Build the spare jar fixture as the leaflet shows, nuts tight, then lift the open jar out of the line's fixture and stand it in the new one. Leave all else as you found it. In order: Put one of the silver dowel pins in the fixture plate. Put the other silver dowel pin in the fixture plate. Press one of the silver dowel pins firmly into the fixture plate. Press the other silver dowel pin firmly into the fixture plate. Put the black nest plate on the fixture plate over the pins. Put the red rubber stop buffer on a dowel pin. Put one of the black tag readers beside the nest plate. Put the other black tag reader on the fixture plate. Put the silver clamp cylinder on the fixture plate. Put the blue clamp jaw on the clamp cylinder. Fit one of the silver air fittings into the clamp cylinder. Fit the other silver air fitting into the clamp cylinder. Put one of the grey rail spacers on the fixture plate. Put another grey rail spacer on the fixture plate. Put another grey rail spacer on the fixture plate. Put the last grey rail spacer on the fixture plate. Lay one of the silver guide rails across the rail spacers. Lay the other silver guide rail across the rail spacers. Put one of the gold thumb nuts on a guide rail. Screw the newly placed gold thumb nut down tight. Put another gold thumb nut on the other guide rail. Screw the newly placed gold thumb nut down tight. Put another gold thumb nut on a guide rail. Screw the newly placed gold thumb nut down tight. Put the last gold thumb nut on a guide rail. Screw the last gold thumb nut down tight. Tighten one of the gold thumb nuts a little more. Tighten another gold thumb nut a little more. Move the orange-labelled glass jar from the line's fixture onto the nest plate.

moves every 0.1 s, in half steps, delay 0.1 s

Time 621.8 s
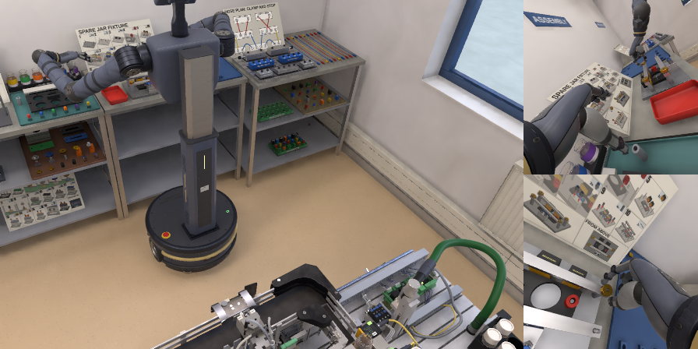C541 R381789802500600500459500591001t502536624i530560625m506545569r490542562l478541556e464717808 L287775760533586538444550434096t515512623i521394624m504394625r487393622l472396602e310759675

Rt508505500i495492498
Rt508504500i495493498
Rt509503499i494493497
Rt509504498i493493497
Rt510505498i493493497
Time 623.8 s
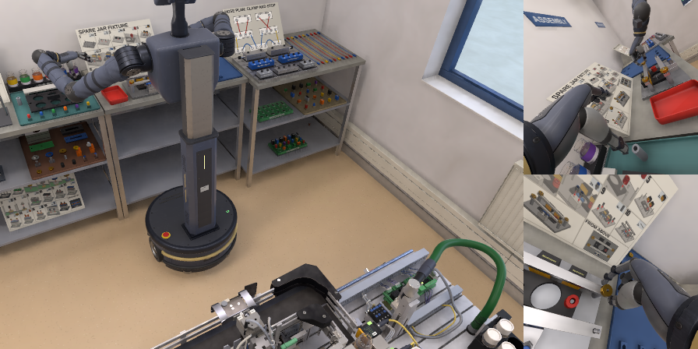C541 R381789802500600500459500591001t502536624i529559625m506545569r490542562l478541556e464717808 L287775760533586538444550434096t515512623i521394624m504394625r487393622l472396602e310759675

hold
Rt508504499i494493497
Rt509504499i494493497
Rt510505498i494493497
Rt511506498i494492497
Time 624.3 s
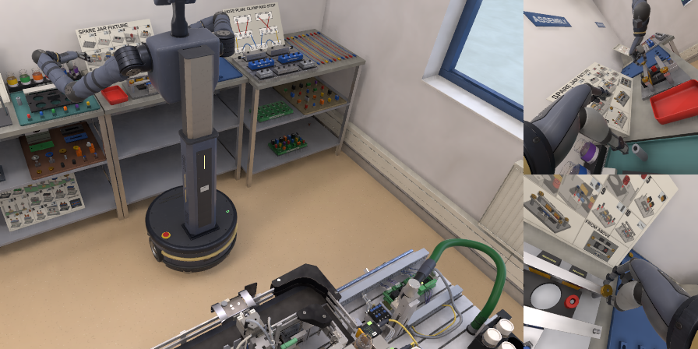C541 R381789802500600500459500591006t506532625i524563626m506545569r490542562l478541556e464717808 L287775760533586538444550434096t515512623i521394624m504394625r487393622l472396602e310759675

Rt510507498i494492497
Rt509508497i494491497
Rt508509497
Rt503499500i497501500
Rt501496500i499504500
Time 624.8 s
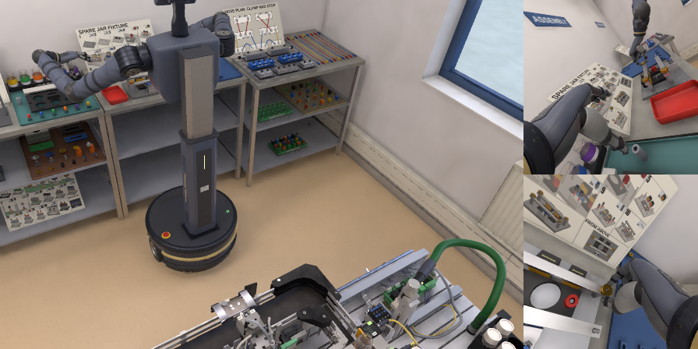C541 R381789802500600500459500591011t515529624i515565626m506545569r490542562l478541556e464717808 L287775760533586538444550434096t515512623i521394624m504394625r487393622l472396602e310759675

Rt500495500i500505500
Rt496497500i504503500
Rt490500500i510499500
Rt485505500i514495500
Rt487507500i513493500
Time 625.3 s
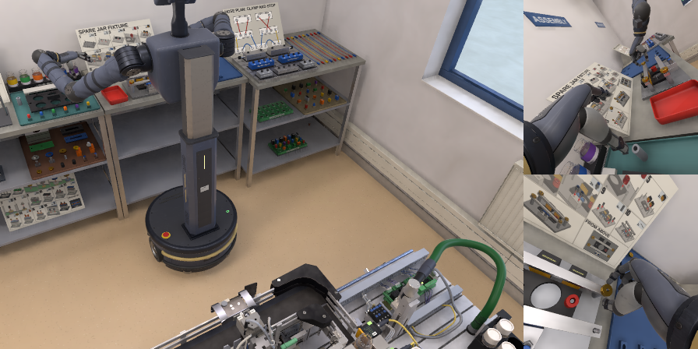C541 R381789802500600500459500591015t506526625i524567626m506545569r490542562l478541556e464717808 L287775760533586538444550434096t515512623i521394624m504394625r487393622l472396602e310759675

Rt494509500i506492500
Rt503510499i499491498
Rt508511499i494489497
Rt509507500
Rt508504500i495492498
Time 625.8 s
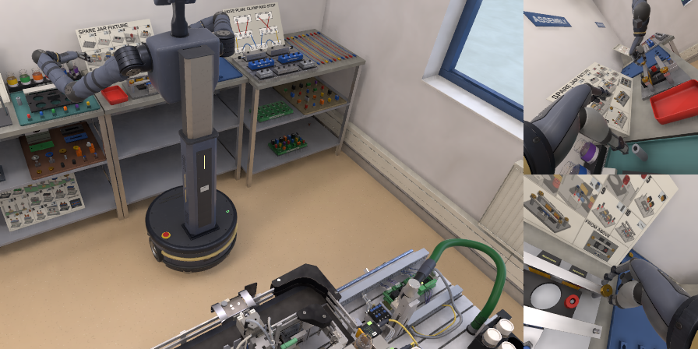C541 R381789802500600500459500591001t502536624i529559626m506545569r490542562l478541556e464717808 L287775760533586538444550434096t515512623i521394624m504394625r487393622l472396602e310759675

Ri494493498
Rt509504499
Rt509504498i493493497
Rt510505498i493492497
Rt511506498i493492497
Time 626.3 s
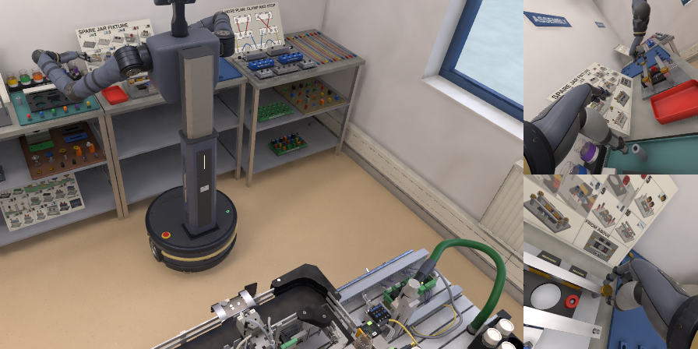C541 R381789802500600500459500591007t507532625i523563626m506545569r490542562l478541556e464717808 L287775760533586538444550434096t515512623i521394624m504394625r487393622l472396602e310759675

Rt510508498i494491497
Rt509509497
Rt504499499i497500499
Rt502497500i499503500
Rt500495500i499505500
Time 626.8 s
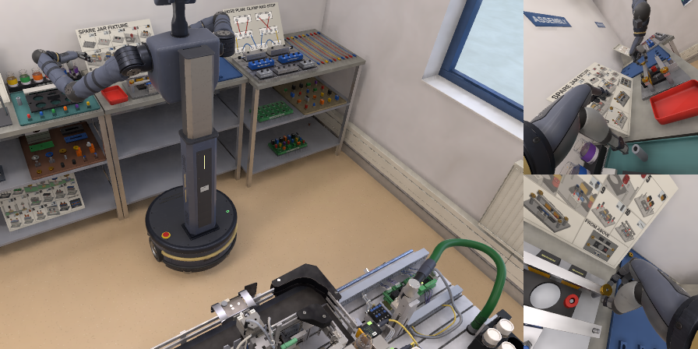C541 R381789802500600500459500591012t515528624i515565626m506545569r490542562l478541556e464717808 L287775760533586538444550434096t515512623i521394624m504394625r487393622l472396602e310759675

Rt498497500i502504500
R500500500t492499500i508501500
Rt487504500i513497500
Rt486507500i514493500
Rt491508500i508492500
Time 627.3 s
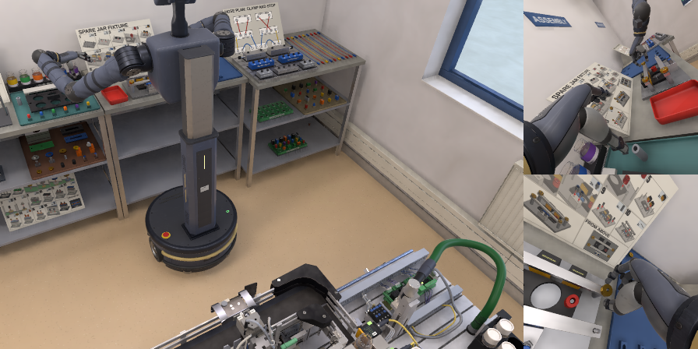C541 R381789802500600500459500591013t503528625i528566626m506545569r490542562l478541556e464717808 L287775760533586538444550434096t515512623i521394624m504394625r487393622l472396602e310759675

Rt499509500i501491499
Rt506511499i495490498
Rt509511499i494489497
Rt508505499i495492497
Rt508504499i495493497
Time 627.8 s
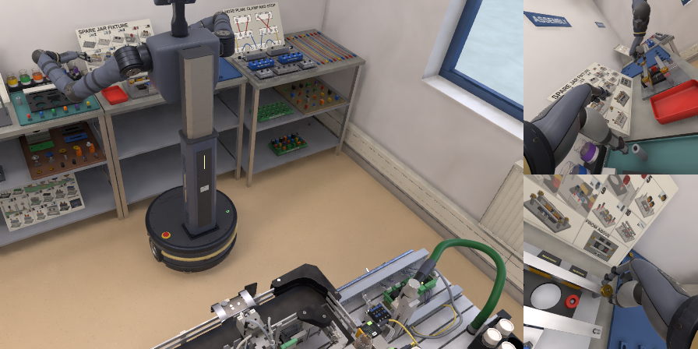C541 R381789802500600500459500591001t502536625i529560626m506545569r490542562l478541556e464717808 L287775760533586538444550434096t515512623i521394624m504394625r487393622l472396602e310759675

Rt509504499i494493497
Rt509504499i493493497
Rt510505498i493493497
Rt511506498i494492497
Rt510508497i494491497
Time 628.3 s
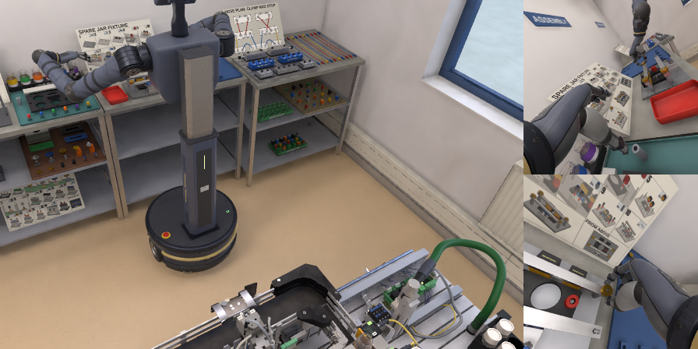C541 R381790802500600500459500591009t509531625i521564626m506545569r490542562l478541556e464717808 L287775760533586538444550434096t515512623i521394624m504394625r487393622l472396602e310759675

Rt509509497
hold
Rt503498500i498502500
Rt501495500i499505500
Rt500495500i500505500
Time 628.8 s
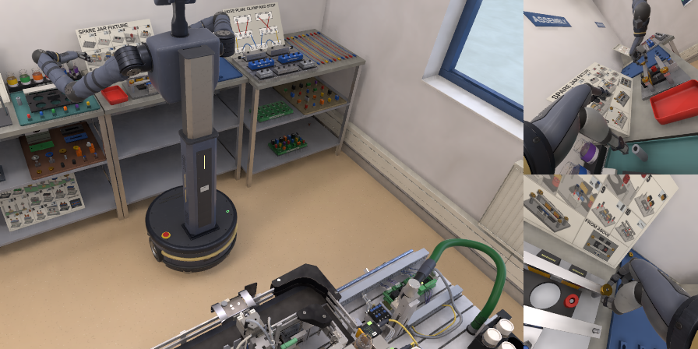C541 R381790802500600500459500591013t515527625i515566626m506545569r490542562l478541556e464717808 L287775760533586538444550434096t515512623i521394624m504394625r487393622l472396602e310759675

Rt495497500i505503500
Rt489502500i511498500
Rt485506500i514494500
Rt488508500i511492500
Rt496509499i504492499
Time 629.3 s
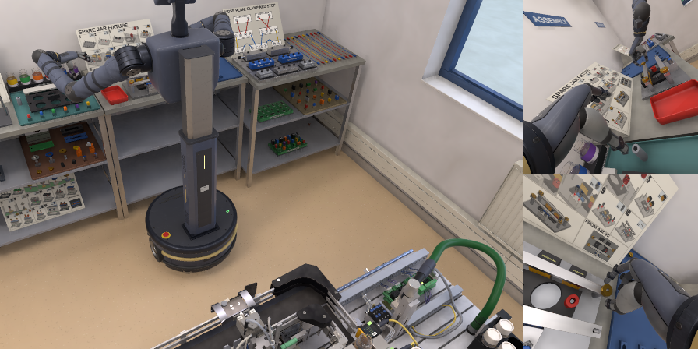C541 R381789802500600500459500591010t500529625i530564626m506545569r490542562l478541556e464717808 L287775760533586538444550434096t515512623i521394624m504394625r487393622l472396602e310759675

Rt504510499i498491498
Rt508511499i494489497
Rt508506500i494491498
Rt508504500i495493498
Ri495493497
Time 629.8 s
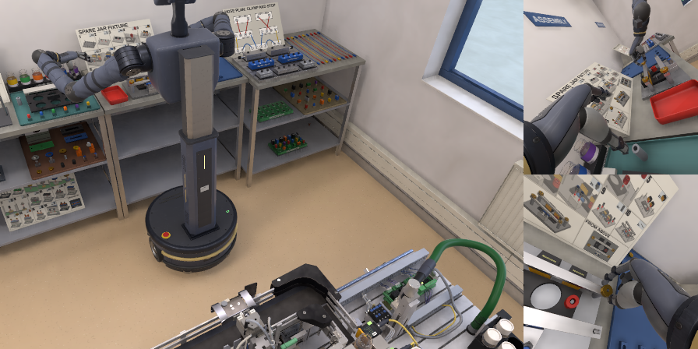C541 R381789802500600500459500591002t503535624i528560626m506545569r490542562l478541556e464717808 L287775760533586538444550434096t515512623i521394624m504394625r487393622l472396602e310759675

Rt509504499i494493497
Rt509505498i493493497
Rt510505498i493492497
Rt511507498i494492497
Ri495491497
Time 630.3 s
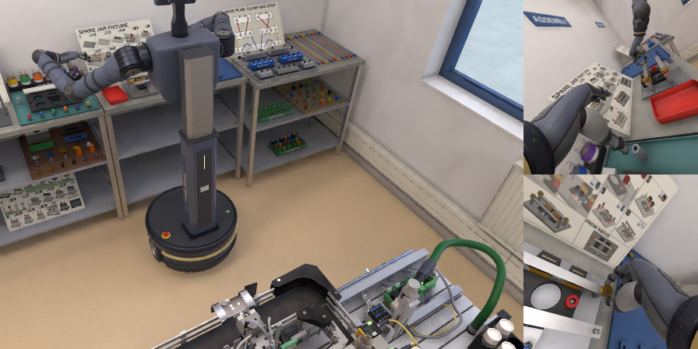C541 R381789802500600500459500591009t510530625i520564626m506545569r490542562l478541556e464717808 L287775760533586538444550434096t515512623i521394624m504394625r487393622l472396602e310759675

Rt508509497i496490497
Rt504499500i497500500
Rt502496500i498503500
Rt501495500i500505500
Rt497497500i503503500
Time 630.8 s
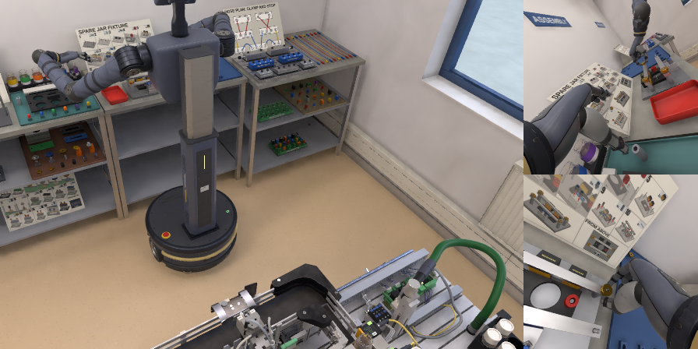C541 R381789802500600500459500591015t515526625i515567626m506545569r490542562l478541556e464717808 L287775760533586538444550434096t515512623i521394624m504394625r487393622l472396602e310759675

Rt491500500i509501500
Rt486504500i514496500
Rt486507500i513493500
Rt492508499i507492499
Rt501510499i500491499
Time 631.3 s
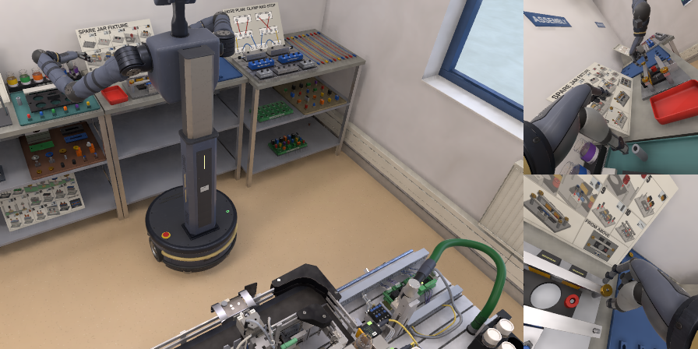C541 R381789802500600500459500591008t499530625i531562626m506545569r490542562l478541556e464717808 L287775760533586538444550434096t515512623i521394624m504394625r487393622l472396602e310759675

Rt507511499i495490498
Rt509510499i494489497
Rt508505500i495492498
Rt508504499i495493497
Rt509504499i494493497
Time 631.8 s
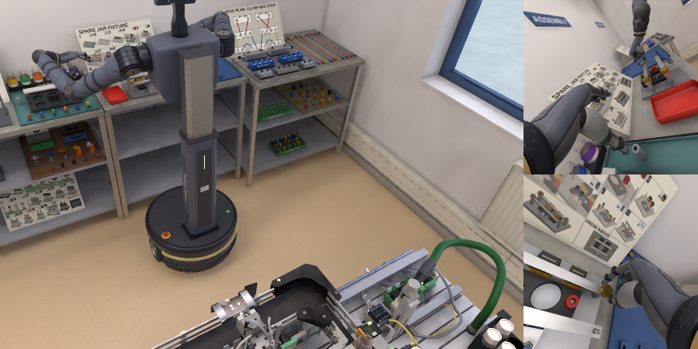C541 R381789802500600500459500591002t503536625i528560626m506545569r490542562l478541556e464717808 L287775760533586538444550434096t515512623i521394624m504394625r487393622l472396602e310759675

Rt510504499i493493497
Rt510505498i493493497
Rt510506498i493492497
Rt510508497i494491497
Rt509509497i495490497
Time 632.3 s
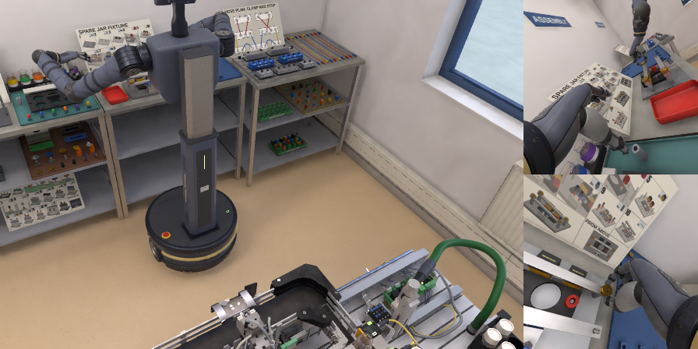C541 R381789802500600500459500591009t511530625i519564626m506545569r490542562l478541556e464717808 L287775760533586538444550434096t515512623i521394624m504394625r487393622l472396602e310759675

Ri498490497
Rt503498500i499502500
Rt501495500i500505500
Rt499495500i501505500
Rt493498500i506502500
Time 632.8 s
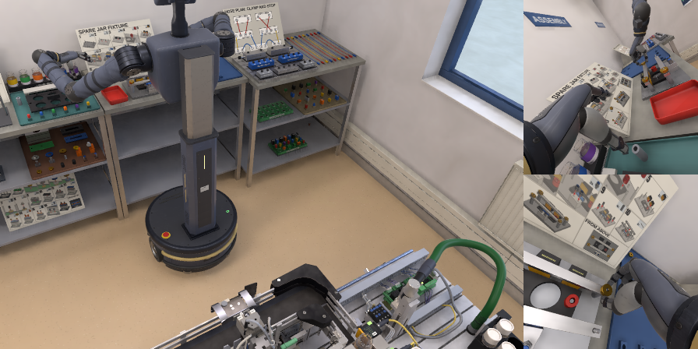C541 R381789802500600500459500591016t515526624i516568626m506545569r490542562l478541556e464717808 L287775760533586538444550434096t515512623i521394624m504394625r487393622l472396602e310759675

Rt488502500i512498500
Rt485507500i514493500
Rt490508500i510492500
Rt497509500i502492499
Rt505510499i496490498
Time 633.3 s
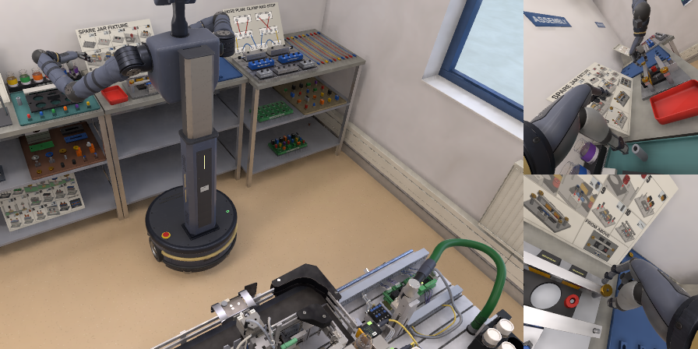C541 R381789802500600500459500591006t499532625i531561626m506545569r490542562l478541556e464717808 L287775760533586538444550434096t515512623i521394624m504394625r487393622l472396602e310759675

Rt508511499i494489497
Rt509506500i495492498
Rt508504500i495493498
Rt509504499i495493497
Rt509504498i494493497
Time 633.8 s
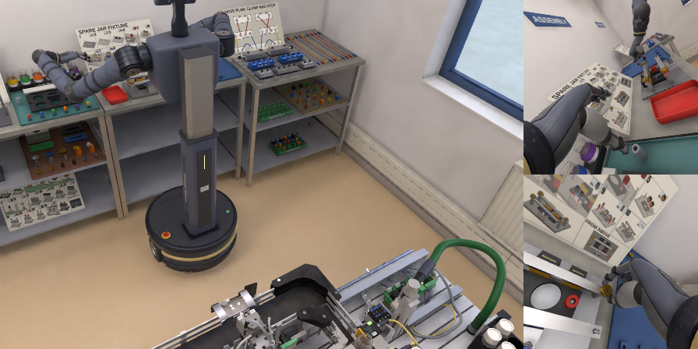C541 R381789802500600500459500591003t504535625i527561626m506545569r490542562l478541556e464717808 L287775760533586538444550434096t515512623i521394624m504394625r487393622l472396602e310759675

Rt509505498i493493497
Rt510506498i493492497
Rt510507498i493492497
Rt510508497i495491497
hold
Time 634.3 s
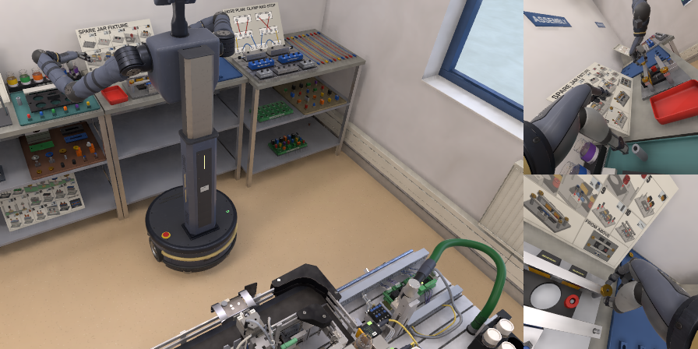C541 R381790802500600500459500591010t512530625i517564626m506545569r490542562l478541556e464717808 L287775760533586538444550434096t515512623i521394624m504394625r487393622l472396602e310759675

Rt503499500i498501500
Rt501496500i499504500
Rt500495500i500505500
Rt496497500i504503500
Rt490501500i510500500
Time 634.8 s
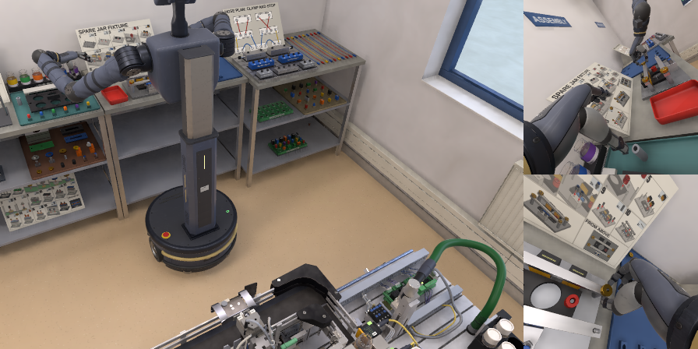C541 R381789802500600500459500591017t514525625i516569626m506545569r490542562l478541556e464717808 L287775760533586538444550434096t515512623i521394624m504394625r487393622l472396602e310759675

Rt486505500i514495500
Rt487507500i513493500
Rt494508499i506492499
Rt502510499i498491498
Rt508511499i494489497
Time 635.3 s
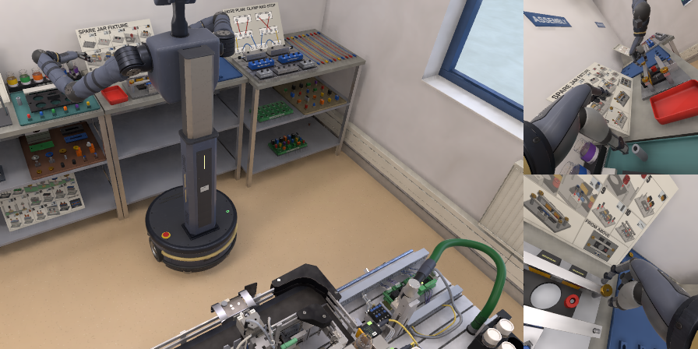C541 R381789802500600500459500591004t500534624i531560625m506545569r490542562l478541556e464717808 L287775760533586538444550434096t515512623i521394624m504394625r487393622l472396602e310759675

Rt509507500i494491498
Ri495492498
Rt508504500i494493498
Rt509504499i494493497
Rt510505498i494493497
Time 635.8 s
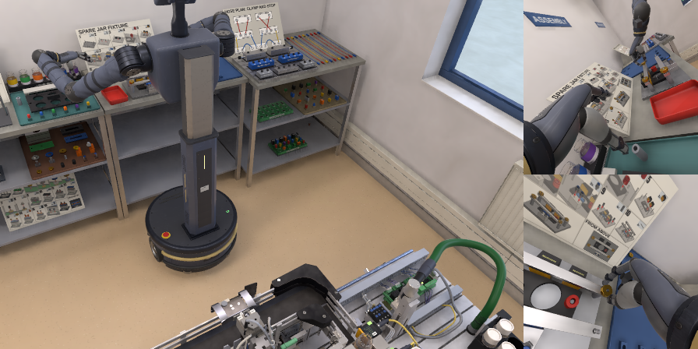C541 R381789802500600500459500591004t504534625i526561626m506545569r490542562l478541556e464717808 L287775760533586538444550434096t515512623i521394624m504394625r487393622l472396602e310759675

Rt510506498i493493497
Rt510507498i493492497
Rt510508497i494491497
Ri496490497
Rt504499500i497500500
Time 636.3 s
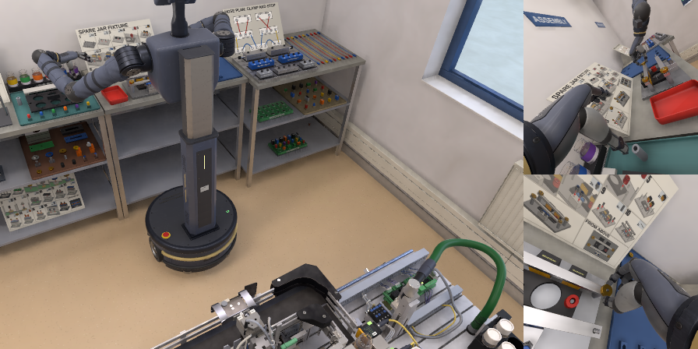C541 R381789802500600500459500591010t514529625i516564626m506545569r490542562l478541556e464717808 L287775760533586538444550434096t515512623i521394624m504394625r487393622l472396602e310759675

Rt502497500i499503500
Rt501495500i500505500
Rt498497500i502504500
R500500500t492499500i508501500
Rt487504500i513496500
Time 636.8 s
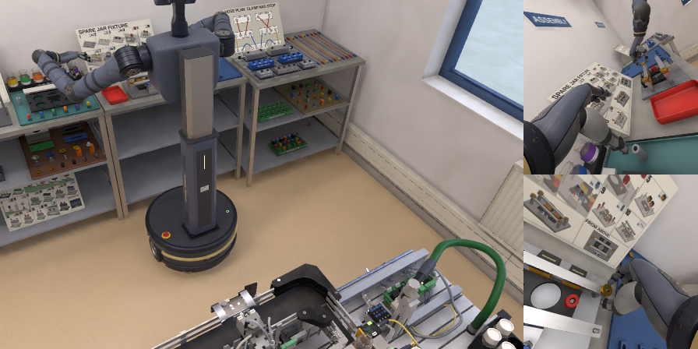C541 R381789802500600500459500591017t513525625i518569626m506545569r490542562l478541556e464717808 L287775760533586538444550434096t515512623i521394624m504394625r487393622l472396602e310759675

Rt486507500i514493500
Rt491508499i508492499
Rt499509500i501492499
Rt506510499i495490498
Rt508510499i494489497
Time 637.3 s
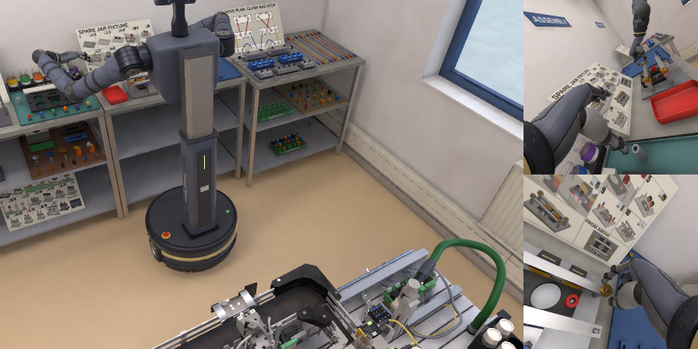C541 R381789802500600500459500591002t502535625i530560626m506545569r490542562l478541556e464717808 L287775760533586538444550434096t515512623i521394624m504394625r487393622l472396602e310759675

Rt508505500i495492498
Rt508504500i495493498
Rt509504499i494493497
Rt509504498i493493497
Rt510505498i493492497
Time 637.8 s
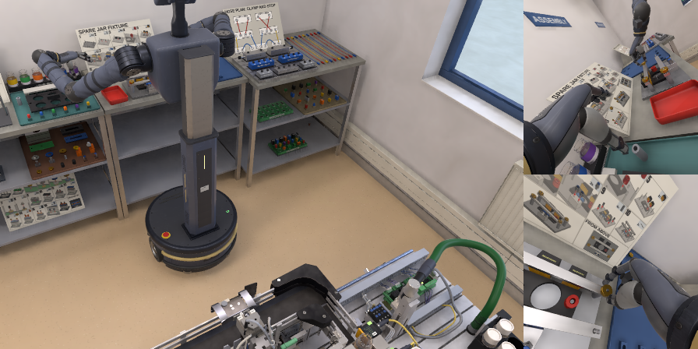C541 R381789802500600500459500591005t505533625i525562626m506545569r490542562l478541556e464717808 L287775760533586538444550434096t515512623i521394624m504394625r487393622l472396602e310759675

Rt510506498i493492497
Rt510508498i494491497
Rt509509497
Rt508510497i498490497
Rt503498500i498501500
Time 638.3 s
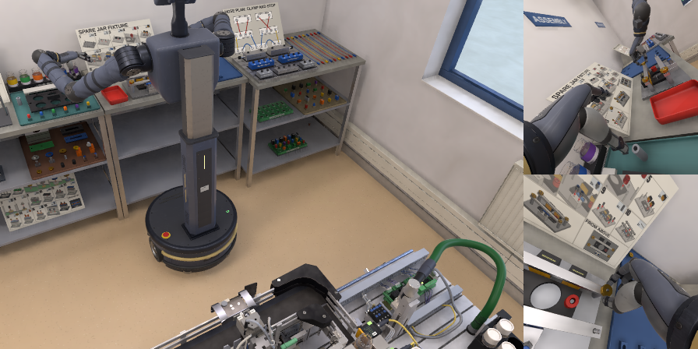C541 R381790802500600500459500591010t513529625i516564626m506545569r490542562l478541556e464717808 L287775760533586538444550434096t515512623i521394624m504394625r487393622l472396602e310759675

Rt502495500i498505500
Rt501495500i500505500
Rt495497500i505502500
Rt489502500i511498500
Rt485506500i514494500
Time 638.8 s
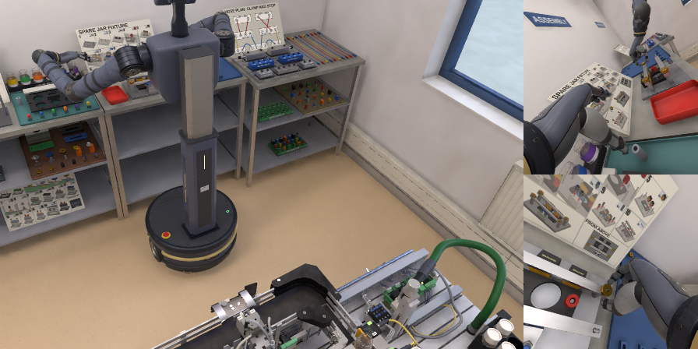C541 R381790802500600500459500591017t510525625i520568626m506545569r490542562l478541556e464717808 L287775760533586538444550434096t515512623i521394624m504394625r487393622l472396602e310759675

Rt488508499i511493499
Rt495509499i504492499
Rt504510499i498491498
Rt508511500i494489498
Rt509506500i494491498
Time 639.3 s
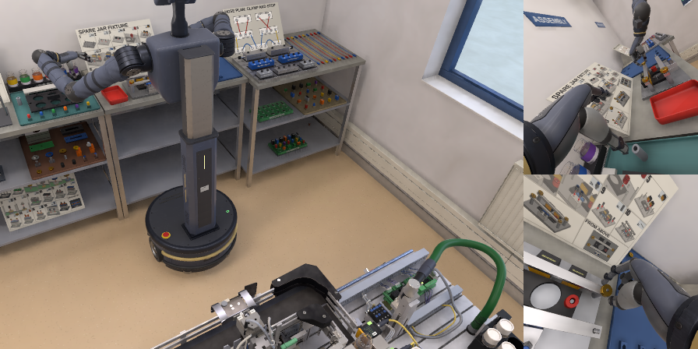C541 R381789803500600500459500591001t502536624i530560626m506545569r490542562l478541556e464717808 L287775760533586538444550434096t515512623i521394624m504394625r487393622l472396602e310759675

Rt508504500i495492498
Rt509504499i495493497
Rt509504499i494493497
Rt510504499i493493497
Rt511504498i493493497
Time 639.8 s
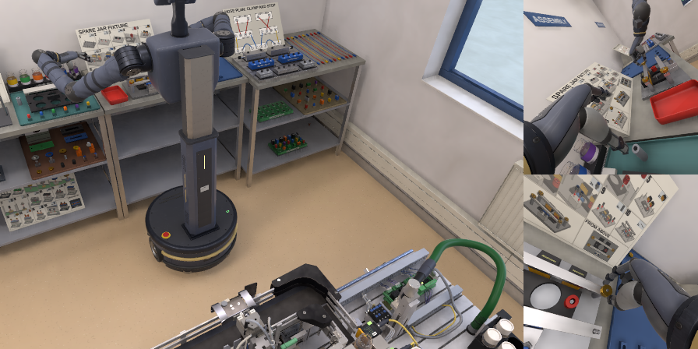C541 R381789803500600500459500591004t504534624i524562626m506545569r490542562l478541556e464717808 L287775760533586538444550434096t515512623i521394624m504394625r487393622l472396602e310759675

Rt512505498i494492497
Rt512506498i495491497
Rt511507498i496491497
Rt507497501i496501500
Rt506494501i498504500
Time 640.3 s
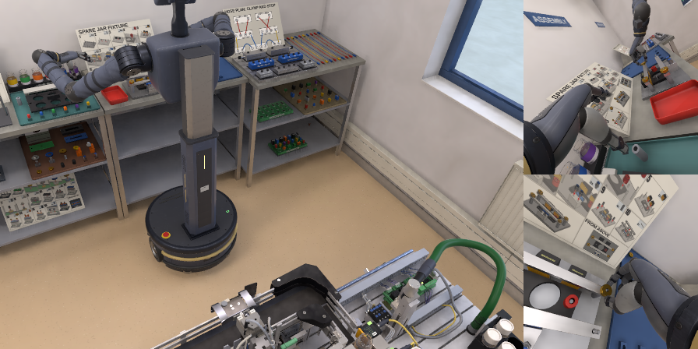C541 R381790803500600500459500591008t510531624i515564626m506545569r490542562l478541556e464717808 L287775760533586538444550434096t515512623i521394624m504394625r487393622l472396602e310759675

Rt505493501i500506500
Rt499496500i503504500
Rt491500500i509500500
Rt486504500i514496500
Rt486507500i513493500
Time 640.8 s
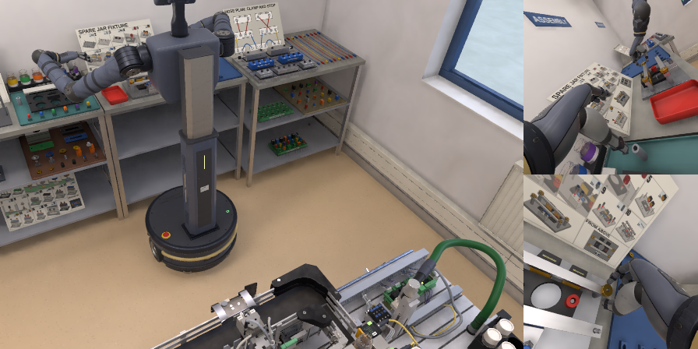C541 R381790802500600500459500591015t507526625i524568626m506545569r490542562l478541556e464717808 L287775760533586538444550434096t515512623i521394624m504394625r487393622l472396602e310759675

Rt493508500i507492500
R500500500t501510499i500491499
Rt507511499i495489498
Rt508510499i494489497
Rt508505500i495492498
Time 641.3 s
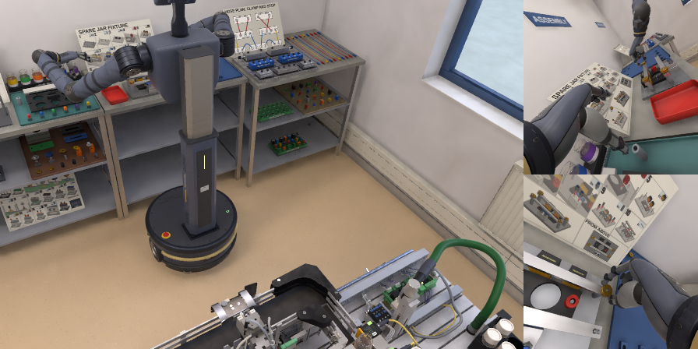C541 R381790803500600500459500591000t502537624i529559626m506545569r490542562l478541556e464717808 L287775760533586538444550434096t515512623i521394624m504394625r487393622l472396602e310759675

Rt508504499i495493497
Rt509503499i494493497
Rt510503499i493493497
Rt511503499i493493497
Rt512504499i493493497
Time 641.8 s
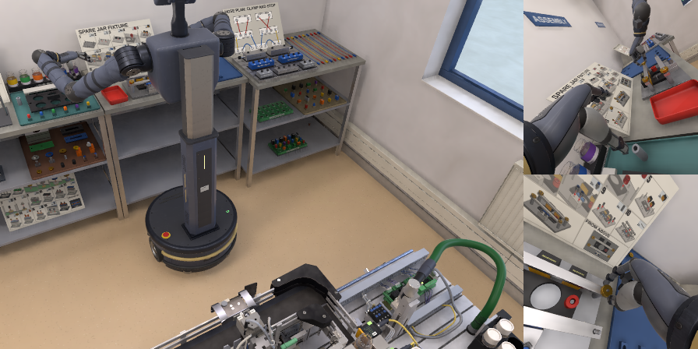C541 R381790803500600500459500591004t504534624i524562626m506545569r490542562l478541556e464717808 L287775760533586538444550434096t515512623i521394624m504394625r487393622l472396602e310759675

Rt513505498i494492497
Rt512506498i495492497
hold
Rt507494501i498504500
Rt506491501i499507500
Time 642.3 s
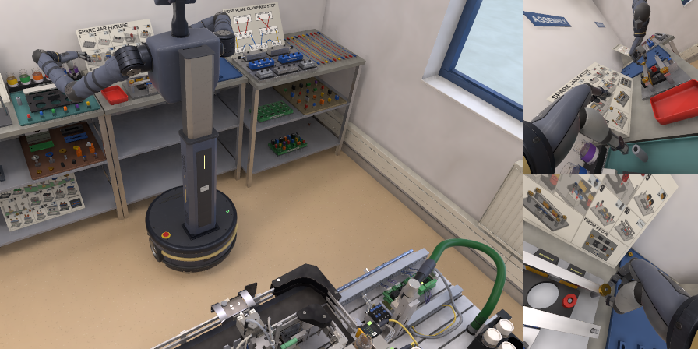C541 R382790803500600500459500591007t510532623i515563625m506545569r490542562l478541556e464717808 L287775760533586538444550434096t515512623i521394624m504394625r487393622l472396602e310759675

Rt503492501i501506500
Rt495497500i506502500
Rt488502500i512498500
Rt485506500i514494500
Rt490508500i510493500
